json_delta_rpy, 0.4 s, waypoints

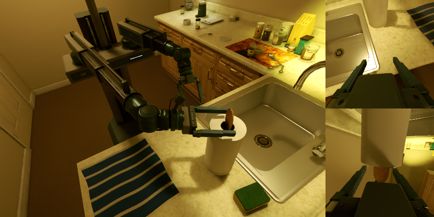R 988 152 256, 49 86 -11, -87 50 1, 80. L 723 222 95, 60 -14 -79, -22 -98 0, 80. Camera 1214 -150 656, -67 28 -69, 47 88 -9

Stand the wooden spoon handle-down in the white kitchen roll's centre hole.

{"right": {"position": {"x": -28.8, "y": -50.0, "z": 0.4}}, "left": {"position": {"x": 0.0, "y": 0.0, "z": -0.1}}}
